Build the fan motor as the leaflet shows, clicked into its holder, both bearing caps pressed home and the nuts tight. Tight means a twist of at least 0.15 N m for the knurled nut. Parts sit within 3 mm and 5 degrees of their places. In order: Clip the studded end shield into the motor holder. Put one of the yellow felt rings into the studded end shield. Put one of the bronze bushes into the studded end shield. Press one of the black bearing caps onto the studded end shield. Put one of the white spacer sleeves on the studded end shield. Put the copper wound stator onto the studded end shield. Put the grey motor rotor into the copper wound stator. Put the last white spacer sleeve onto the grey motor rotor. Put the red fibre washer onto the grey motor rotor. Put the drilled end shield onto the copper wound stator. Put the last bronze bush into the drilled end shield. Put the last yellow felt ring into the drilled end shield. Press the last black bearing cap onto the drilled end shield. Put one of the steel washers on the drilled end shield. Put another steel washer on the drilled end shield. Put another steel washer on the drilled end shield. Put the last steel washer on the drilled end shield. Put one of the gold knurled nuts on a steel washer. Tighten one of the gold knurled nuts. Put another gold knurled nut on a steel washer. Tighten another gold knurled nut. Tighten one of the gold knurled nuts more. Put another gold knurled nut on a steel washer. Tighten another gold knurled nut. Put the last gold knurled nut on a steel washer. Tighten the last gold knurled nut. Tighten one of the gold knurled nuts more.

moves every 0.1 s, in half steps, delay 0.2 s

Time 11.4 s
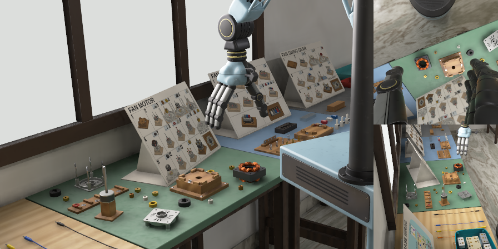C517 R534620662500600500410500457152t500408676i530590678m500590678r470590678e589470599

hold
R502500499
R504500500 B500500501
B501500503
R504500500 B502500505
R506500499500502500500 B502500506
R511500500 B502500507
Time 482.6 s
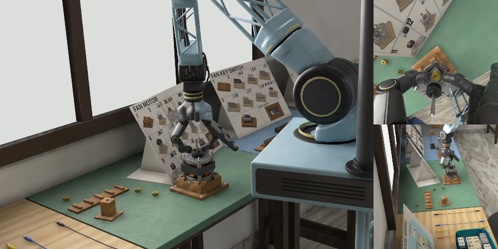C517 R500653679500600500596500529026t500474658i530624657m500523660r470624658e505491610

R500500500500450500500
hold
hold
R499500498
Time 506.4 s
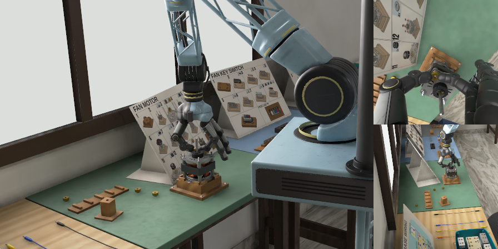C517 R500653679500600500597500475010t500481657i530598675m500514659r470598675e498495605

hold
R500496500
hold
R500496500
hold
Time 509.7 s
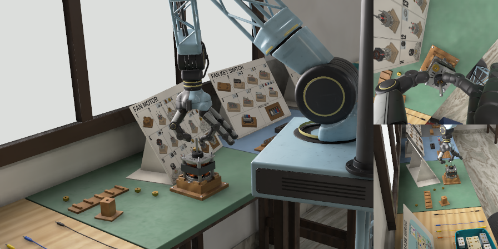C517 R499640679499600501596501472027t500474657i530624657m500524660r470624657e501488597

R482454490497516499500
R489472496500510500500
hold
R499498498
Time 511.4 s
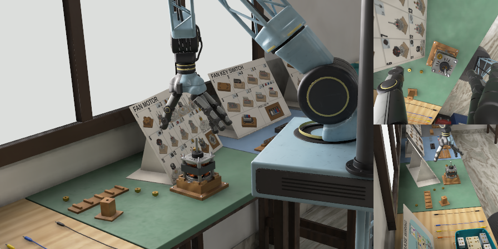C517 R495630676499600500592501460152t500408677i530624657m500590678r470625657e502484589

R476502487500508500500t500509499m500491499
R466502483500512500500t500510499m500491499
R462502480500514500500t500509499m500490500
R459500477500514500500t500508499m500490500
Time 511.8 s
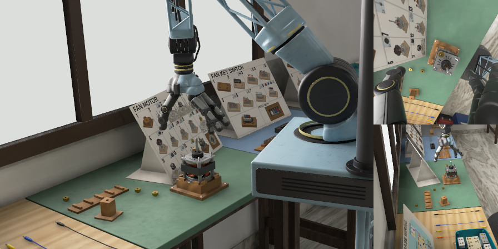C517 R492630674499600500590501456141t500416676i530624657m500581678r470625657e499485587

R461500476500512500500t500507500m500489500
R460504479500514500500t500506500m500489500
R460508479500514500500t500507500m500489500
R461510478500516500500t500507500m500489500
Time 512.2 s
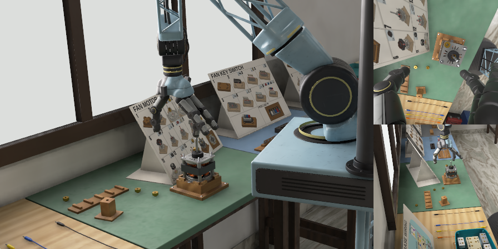C517 R483630670500600500585500447118t500426676i530624657m500568678r470625657e495487581

R463514477500514500500t500508500m500489500
R467520480500512500500t500508500m500489500
R468528482498512501500t500509500m500489500
R473534484498512501500t500509500m500489500
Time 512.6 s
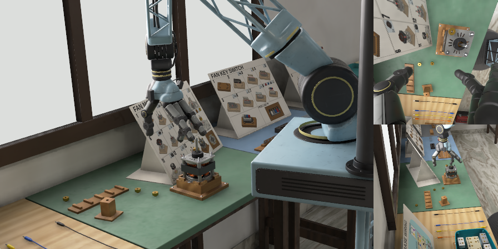C517 R475633665500600500578500438097t500434676i530624657m500554678r470625657e490491576

R478538486500510500500t500509500m500489500
R480540485501510502500t500509500m500488500
R483540486501510502500t500509500m500488500
R487542491500510500500t500510500m500488500e476530496
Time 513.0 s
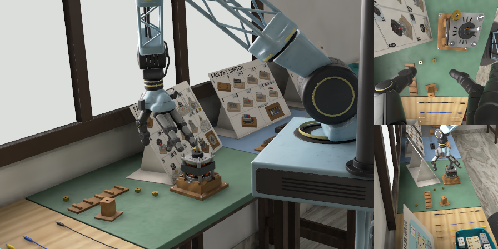C517 R469641662500600500573500431074t500444676i530624657m500541678r470625657e485496576

R490542492500508500500t500511500m500490500e476530500
R491544491t500511500m500495500
R494542492501502502500t500512500m500496500
R496544495t500512500m500498500
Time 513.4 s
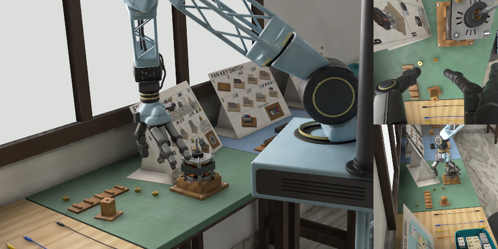C517 R466650659500600500568500427049t500455676i530624657m500527678r470625657e481502576

R497544497t500512499
R499546498t500502499m500497499
R502546499t500503499i500497503m500492498r500496503
R501544497t500503500i500500499m500501500r500500501
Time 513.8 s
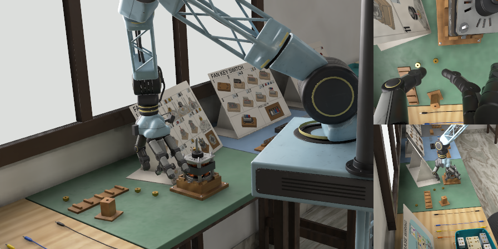C517 R465660658500600500568500426033t500468676i530624657m500525678r470625657e477508579

R504540498t500504500m500503501r500501499
R502530499t500504500
R502518499500500500500t500501499i500503497m500497499r500500501
Rt500500501i500505496m500501500r500501500
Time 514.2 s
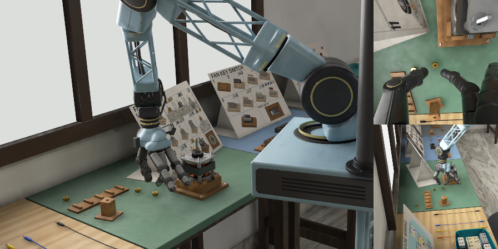C517 R466669658500600500568500426029t500471675i530620661m500524678r470624657e475513583

R500502500t500501500m500498500
Rt500505499i500502498m500494498r500497503
Rt500509497i500496503m500488496r500493506
Rt500500501i500504497m500503501r500501499
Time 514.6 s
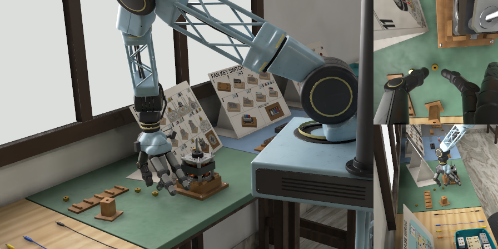C517 R466670658500600500568500426027t500472676i530622659m500522677r470624657e475513583

Ri500505496
Ri500508493
Ri500504497r500502498
R500502500t500497500m500504500
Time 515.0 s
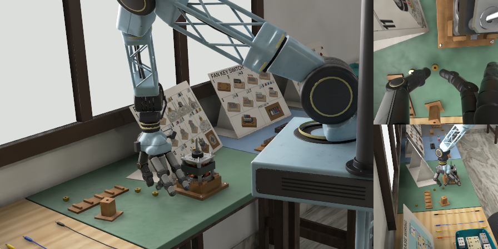C517 R466670658500600500568500426025t500474676i530622659m500522678r470623658e475513583

R500504500m500503500
R500508500
R500510500
R500512500
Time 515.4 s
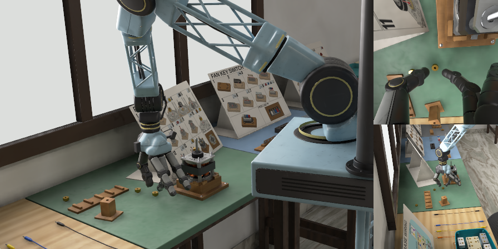C517 R466671658500600500568500426031t500472676i530624658m500526678r470625657e474514584

R500514500
R500514500
R501514502
R500512500
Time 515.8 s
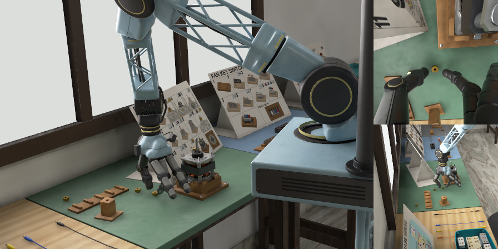C517 R466674658500600500568500426032t500471676i530624658m500526678r470625657e474516585

R500510500
hold
hold
hold
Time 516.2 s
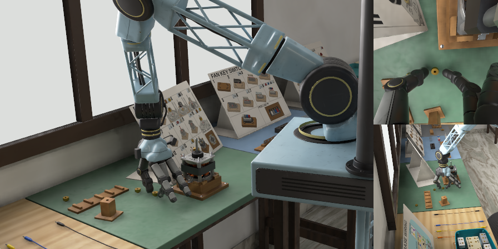C517 R466676658500600500568500426032t500471676i530624658m500526678r470625657e473517586

hold
hold
R500500500
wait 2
R500502500
R498504501
hold
R500502500
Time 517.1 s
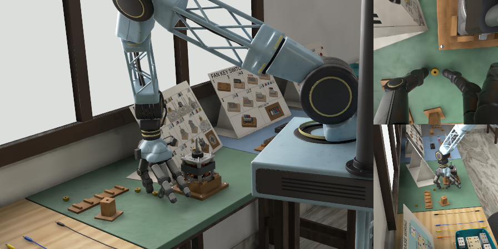C517 R466677658500600500568500426031t500472676i530624658m500526678r470625657e473517586

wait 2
Rt500503500m500497500
Rt500505500m500495500
hold
Rt500505500m500495500
Rt500505500m500495500
Rt500505500m500495500
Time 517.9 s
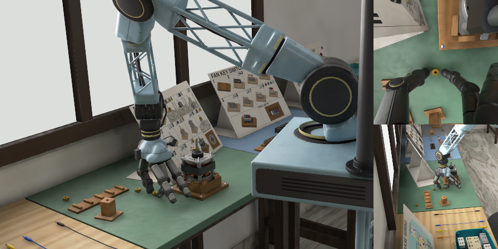C517 R465677658499600500568501426024t500475676i530624658m500522678r470625657e473517586

Rt500505500m500495500
Rt500502500m500500501
Rt500503499i500500499m500495498r500499501
R500504500t500507497i500497503m500489495r500493506
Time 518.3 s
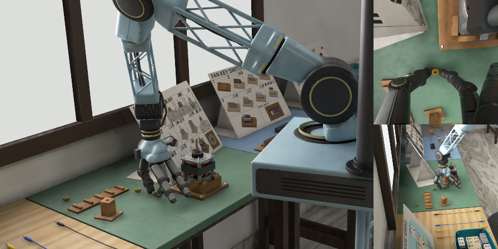C517 R465677658499600500568501426016t500478676i530624658m500518679r470625657e473517586

Rt500510496i500493506m500485494
Ri500492506m500487495r500492506
Ri500491507m500487495r500492506
R502500499i500493505r500492506
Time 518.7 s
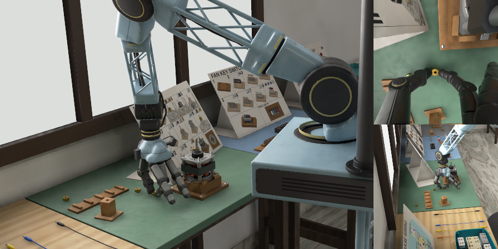C517 R465677658499600500568501426014t500479676i530617664m500516677r470618663e473517586

R502496499i500493504r500492505
R502492499i500496503r500492505
R500486500i500495503r500492505
R500484500i500495503r500492505
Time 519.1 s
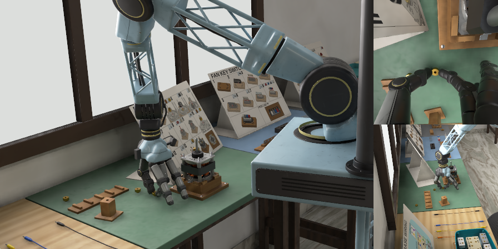C517 R466676658500600500568500426014t500479675i530608670m500516677r470607670e473517586

R500482500i500499500r500492504
R500482500
R500480500
R500480500r500497501
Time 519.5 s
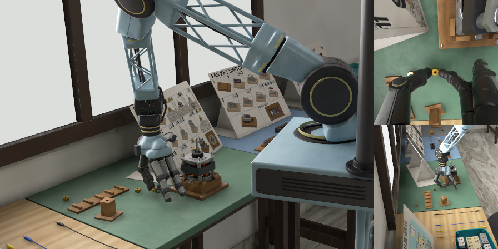C517 R465672658500600500568500426014t500479675i530600675m500516677r470598675e474514584

R502482499
R502488499
hold
hold
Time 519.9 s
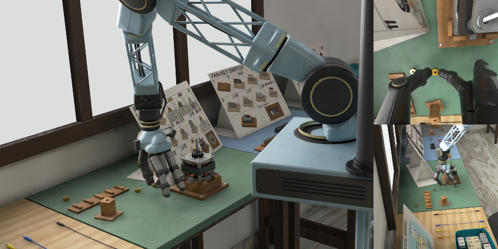C517 R466669658499600500568500426014t500479675i530601675m500516677r470595676e475512583

hold
R502484499500496500500e502494490
R502466499500490500500
R505448496500484500500
R507436497500480500500
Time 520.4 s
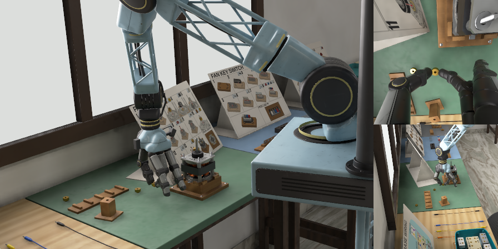C517 R466666658500600500569500428014t500479675i530601675m500516677r470595676e476510581

R514432496500476500500
R518434496499474498500
R524442494499472498500
R526452495500468500500
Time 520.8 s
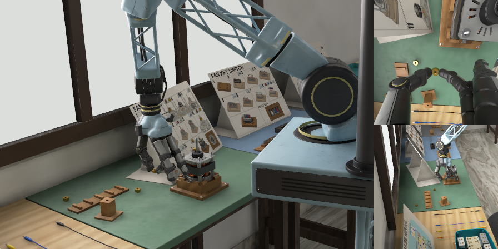C517 R468653657499600500580501440014t500480675i530601675m500516677r470595676e484499578

R531458495500464500500
R535462495499464498500
R537464494499466498500
R540466495500466500500
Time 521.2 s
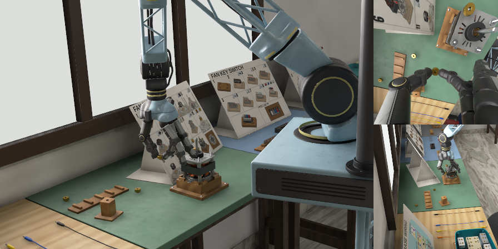C517 R475642656500600500594500465014t500480675i530601675m500516677r470595676e493489577

R539472498500464500500
R537480499499464498500
R532486499499466498500
R530490499500466500500
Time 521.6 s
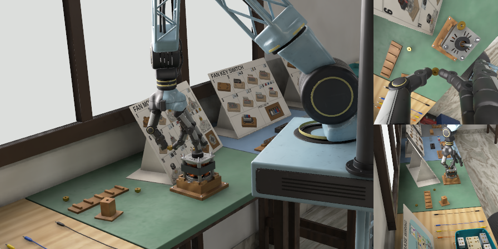C517 R482636655499600500599501487014t500480675i530601675m500516677r470595676e502481579

R531492501500466500500
R529494502499466498500
R530494504499466498500
R529496502500464500500
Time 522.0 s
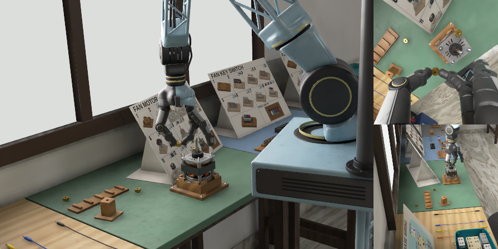C517 R489634655500600500599500514014t500480675i530601675m500516677r470595676e508477582

R529498502500464500500
R527500501500466500500
R525504502500466500500
R528508505500466500500
